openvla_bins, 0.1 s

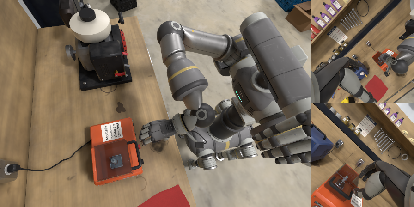R -20 132 557, -47 49 73, -84 -1 -54, 27, tips 13 19 104, 18 59 105, 3 59 105, -10 60 102, -23 62 91. L 224 51 280, -5 44 90, 97 -21 15, 81, tips 13 10 103, 18 -89 104, 3 -89 105, -11 -90 102, -24 -88 86. Camera 837, 5 -44 -90

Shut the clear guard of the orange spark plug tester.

129 127 126 128 129 127 85 128 128 128 128 128 128 128 128 128 128 128 128 128 128 128 128 128 128 128 128 128 255 128 128 128 128 128 128 128 128 128 128 128 128 128 128 128
